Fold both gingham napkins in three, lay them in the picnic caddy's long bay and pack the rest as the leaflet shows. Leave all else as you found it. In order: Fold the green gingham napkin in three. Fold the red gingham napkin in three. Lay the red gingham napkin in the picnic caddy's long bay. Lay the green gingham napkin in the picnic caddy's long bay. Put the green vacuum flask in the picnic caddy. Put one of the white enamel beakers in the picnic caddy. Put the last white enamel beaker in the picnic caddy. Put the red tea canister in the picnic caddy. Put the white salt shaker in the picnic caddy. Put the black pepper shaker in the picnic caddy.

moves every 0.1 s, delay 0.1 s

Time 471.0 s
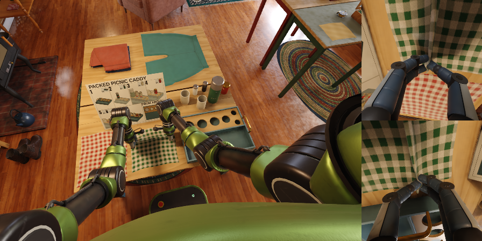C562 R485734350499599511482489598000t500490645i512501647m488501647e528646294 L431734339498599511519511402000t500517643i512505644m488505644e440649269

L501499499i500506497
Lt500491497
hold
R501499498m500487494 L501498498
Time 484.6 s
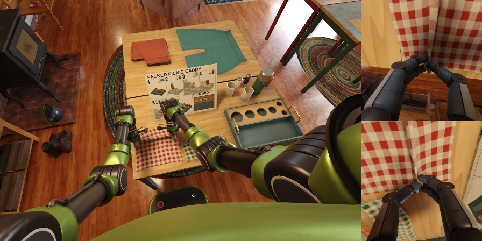C562 R490734351498599510481490598000t500491645i512501647m488502646e531647293 L436734341498599510519510402000t500517643i512505644m488505644e441648271

hold
hold
R503493488506500501500 L502493488506500502500
R505486476512500502500 L504486476512500503500
R506482463517500503500 L506483462517500504500
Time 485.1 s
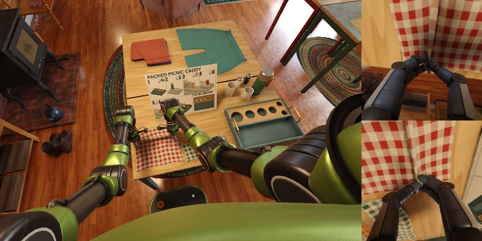C563 R490733349498599513481487597000t500491645i512501647m488502646e534650287 L437733339497599513519513403000t500517643i512505644m488505644e442651263

R507482454519500504500 L508483454519500504500
R508488450518500504500 L508488450518500503500
R509495449515500503500 L508494450515500503500
R509503452512500503500 L507501453512500502500i500506497
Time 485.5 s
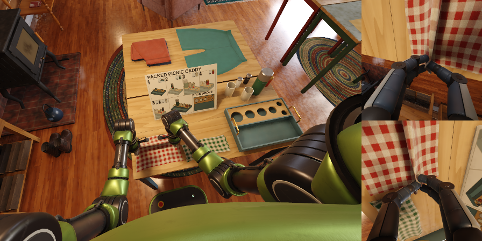C562 R492729337494595532482467593000t500491645i512501647m488502646e547656267 L439728327494595532518532407000t500517643i512505644m488505644e444656238

R508508456509500502500 L507507456509500502500
R507512460507500502500 L507512459507500501500
R506514463505500501500 L506514462505500501500
R506514466504500501500 L506514466504500501500
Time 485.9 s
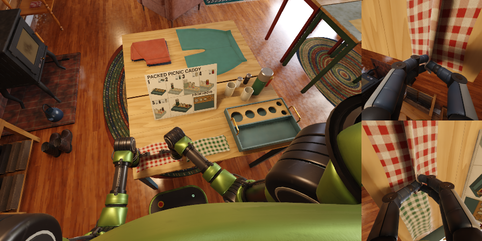C562 R494731323492591541483458589000t500491645i512501647m488502646e557656256 L441731313492591541517542411000t500517643i512505644m488505644e445655220

R505513471503500501500 L505513471504500501500
R504509480 L503509480
hold
hold
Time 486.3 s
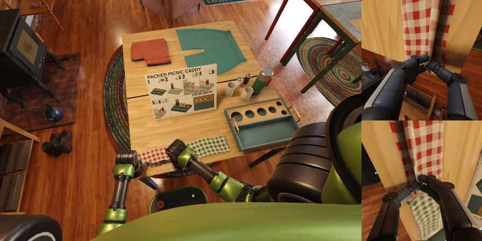C562 R495735315492589545484455588000t500491645i512501647m488502646e562655253 L442735305491589544517545412000t500517643i512505644m488505644e444653213

hold
hold
hold
hold
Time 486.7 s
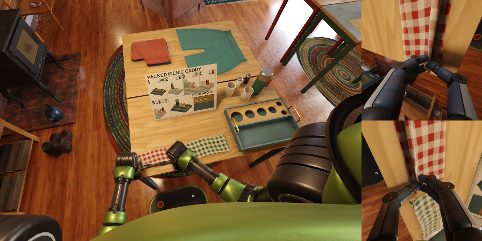C562 R495735314491589544484455588000t500491645i512501647m488502646e562655252 L442735305491589545517546413000t500517643i512505644m488505644e445653212

R501499499t500514494i500488494m500489495 L500499499t500491497m500506497
Rt500506497i500497497m500498498 L500498499t500496499i500497500m500497500
Rt500492500i500512500m500514500 Lt500505501i500481502m500481502
R500499500t500482501i500525500m500522500 Lt500512502i500476502m500476502
Rt500479501i500525500m500521501 Lt500513502i500472502m500472502
Rt500487501m500516501
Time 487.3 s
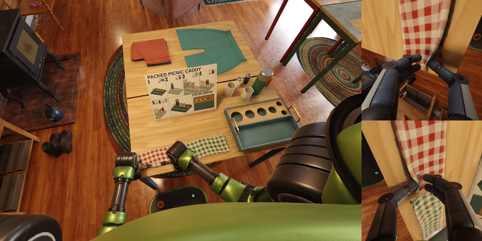C562 R495735314491589544484455588027t500476646i512520647m488520646e562655252 L442734305491589545517546413026t500526645i512483646m488483646e445653212

Rt500495500
Rm500504500
Ri500501500 Lm500498500
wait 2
R500500500 L500500500
hold
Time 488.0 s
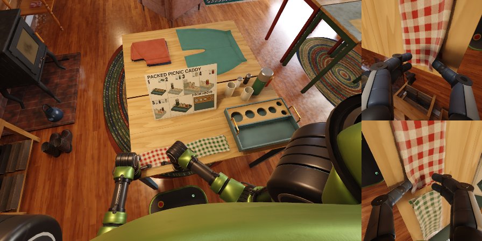C562 R495735315491589544484455588040t500471646i512528646m488528647e562655252 L442735305491589545517546413040t500529645i512472647m488472647e445653212

hold
R500497500 L501497500
R500491499e500491500 L501491500e500491501
R500481499e501482500 L501482499e500482501
R500473499e501474499 L500473499e500475500
R500467499e501472499 L500467499e500472499
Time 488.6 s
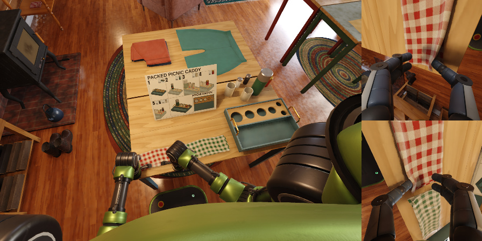C562 R495734315491589544484455588040t500471646i512528646m488528647e562654252 L442734305491589545517545413040t500529645i512472647m488472647e445652212

R501467499e501472499 L500466499e500472499
R501469500e501472499 L500469499e500472500
R501476500e499472500 L500476500e500473502
R500485500e499479501 L500485500e500479502
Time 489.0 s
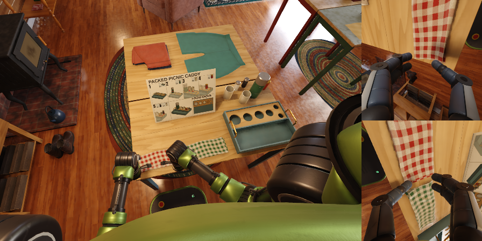C562 R495733315491589544484455588040t500471646i512528646m488528647e562654252 L442733305491589545517545413040t500529645i512472647m488472647e445652212

hold
hold
hold
hold
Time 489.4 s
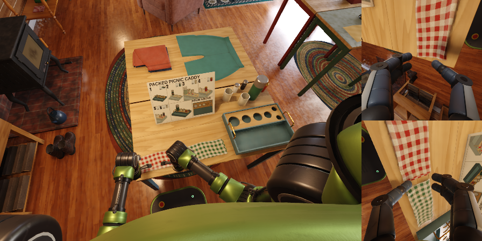C562 R495735315491589544484455588040t500471646i512528646m488528647e562655252 L442735305491589545517546413040t500529645i512472647m488472647e445653212

R499508509494500499500 L498509507493501499500
R498518521487499497500 L495520515486501497500
R495528534479499496500 L492531527479500496500
R493535542474500495500 L490538533474500495500
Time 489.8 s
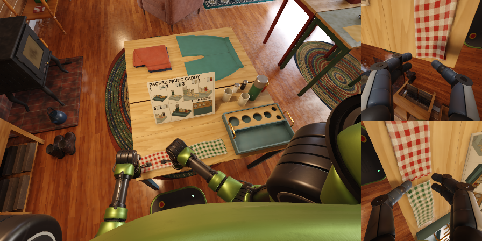C562 R495738319493592537482462591040t500471646i512528646m488528647e553656260 L441738308493593537517538409040t500529645i512472647m488472647e445655225

R492537540473500495500 L490539532473500495500
R494536533476500495500 L492536526475500495500
R497530520481500496500 L495528515480500496500
R500523509486500497500 L498521505486500497500
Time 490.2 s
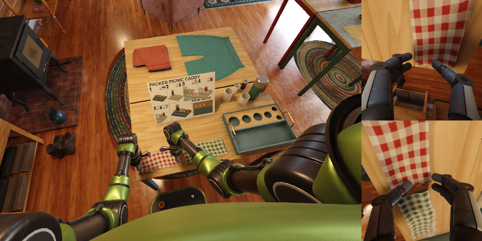C562 R493751329498599510481490598040t500471646i512528646m488528647e535652282 L439752316498599510518510402040t500529645i512472647m488472647e443654253

R502513501 L500512499491500498500
R502506498
hold
Lt500501501
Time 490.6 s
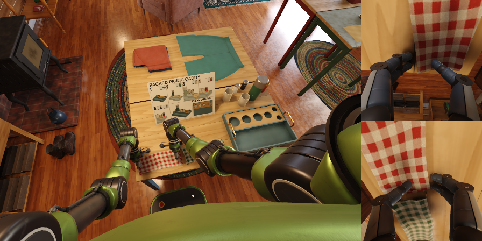C562 R492755331500600501481499598039t500472645i512528646m488528647e530648291 L438755317500600500518500402040t500528645i512472647m488472647e442652263

R502502499500500500500
Rt500497501
Lt500502501m500501500
Rt500502501i500496500m500496500 Lt500497501i500504500m500504500
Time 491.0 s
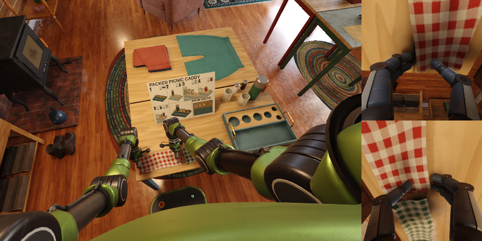C562 R492755331499600500481500598039t500472645i512528646m488528647e529648292 L438755317500600499518499402040t500528645i512472647m488472647e442651263

R503502496t500504501m500495500 L501502496t500496500i500505500m500505500
R503502495i500496500m500495500 L501502494t500495500i500505500m500505500
R503502494t500505500i500496500m500495500 L502502493t500495500i500505500m500505500
R503502493t500505500i500496500m500495500 L502501492t500496500i500505500m500505500
